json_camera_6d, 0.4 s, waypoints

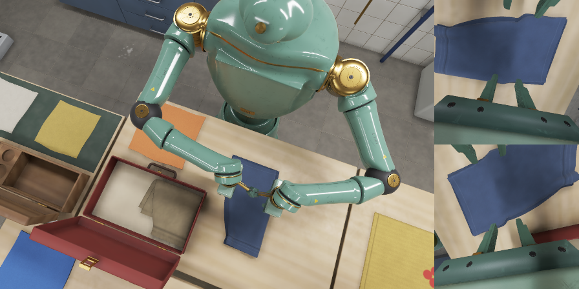R 54 145 966, 11 34 93, -38 88 -27, 40. L 177 193 954, -12 24 96, 38 -89 26, 37. Base. Camera 1060, 0 -29 -96
{"right": {"position": [0.054, 0.145, 0.966], "rotation": [0.918, 0.324, -0.229, -0.380, 0.883, -0.274], "gripper": 0.040}, "left": {"position": [0.177, 0.193, 0.954], "rotation": [-0.917, -0.399, -0.014, 0.382, -0.886, 0.264], "gripper": 0.037}, "base": [0.000, 0.000, 0.000]}

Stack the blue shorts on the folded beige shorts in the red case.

{"right": {"position": [0.064, 0.171, 1.039], "rotation": [0.918, 0.324, -0.229, -0.381, 0.883, -0.274], "gripper": 0.060}, "left": {"position": [0.185, 0.219, 1.023], "rotation": [-0.916, -0.400, -0.014, 0.383, -0.885, 0.265], "gripper": 0.060}, "base": [0.000, 0.000, 0.000]}
